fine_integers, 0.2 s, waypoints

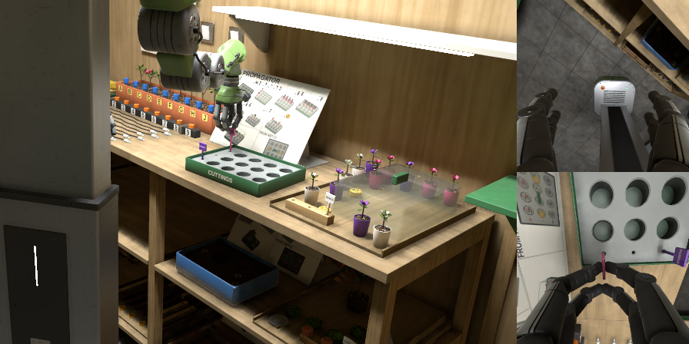R 685 -223 950, 0 0 -100, -85 52 0, 0, tips 18 -5 146, 18 9 146, -18 4 146, -18 -6 145. L 366 131 987, 0 0 -100, 0 -100 0, 126, tips 18 74 147, 18 -74 147, -18 -74 147, -18 74 147. Base. Camera -1182 -587 1473, 94 12 -33, 16 -98 8
68455,-22325,95041,-15342,27400,-73,0,1809,-524,14619,1842,866,14612,-1842,392,14565,-1842,-630,14527,36580,13146,98713,31414,2,-27,12610,1842,7400,14657,1842,-7406,14654,-1842,-7406,14654,-1842,7408,14653,0,0,0

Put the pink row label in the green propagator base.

68308,-22395,94642,-15342,27397,-74,0,1813,1054,13812,1842,-1549,13286,-1842,-1867,13257,-1842,1560,13304,36594,13142,98711,31410,2,-38,12610,1842,7401,14657,1842,-7407,14654,-1842,-7407,14654,-1842,7409,14653,1,9,1
